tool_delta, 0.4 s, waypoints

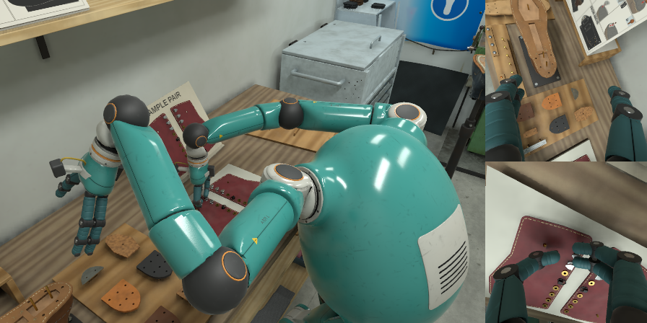R -128 755 842, 0 100 0, 10 0 100, 16, tips 0 -17 130, 12 16 131, -12 16 131. L -319 482 489, -54 82 -18, -55 -19 81, 126, tips 0 75 145, 12 -74 147, -12 -74 147. Base. Camera 1611, 0 58 81, 100 0 0

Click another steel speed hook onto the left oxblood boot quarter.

R501500510500500500501t500500500i500500500m500500500 L500500500 B500500500
